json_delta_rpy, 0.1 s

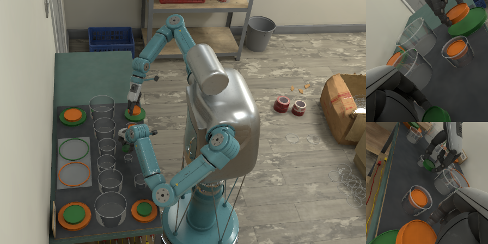R 367 -261 71, 1 1 -100, 50 86 1, 39, tips 15 8 125, 14 81 125, 6 44 69. L 428 -30 57, 1 -2 -100, -50 87 -3, 23, tips 15 -18 124, 15 -68 125, 6 -44 70. Base. Camera 565 1296 1515, -20 -69 -69, -98 19 10

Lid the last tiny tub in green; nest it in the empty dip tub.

{"right": {"position": {"x": 4.9, "y": 19.5, "z": 1.4}, "grip": 0.25}, "left": {"position": {"x": -1.5, "y": 12.4, "z": 2.8}, "grip": 0.09, "middle": {"middle_x": 0.0, "middle_y": 0.0, "middle_z": -1.8}}}
